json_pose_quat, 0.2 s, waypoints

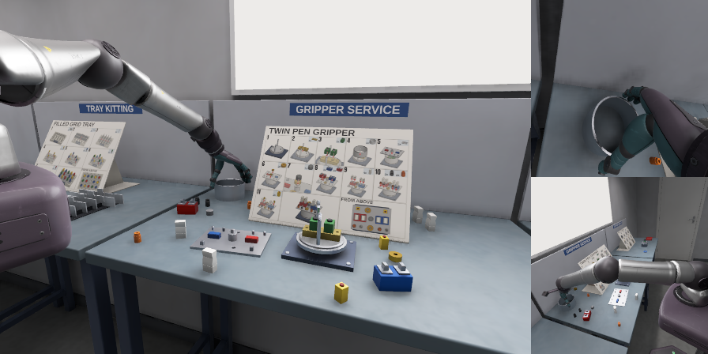R 754 259 51, 0 0 -100, 97 -26 0, 96, tips 15 -22 118, 21 116 118, 4 117 120, -12 117 116, -28 114 95. Base. Camera 35 -445 311, 78 58 -23, 60 -80 1
{"arm": {"position": [0.754, 0.259, 0.051], "rotation": [0.000, 0.794, 0.608, 0.001], "gripper": 0.096, "thumb": [0.015, -0.022, 0.118], "index": [0.021, 0.116, 0.118], "middle": [0.004, 0.117, 0.120], "ring": [-0.012, 0.117, 0.116], "little": [-0.028, 0.114, 0.095]}, "base": [0.000, 0.000, 0.000]}

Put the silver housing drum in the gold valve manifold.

{"arm": {"position": [0.754, 0.259, 0.042], "rotation": [0.000, 0.794, 0.608, 0.002], "thumb": [0.015, -0.023, 0.117], "ring": [-0.012, 0.117, 0.115], "little": [-0.028, 0.114, 0.096]}}
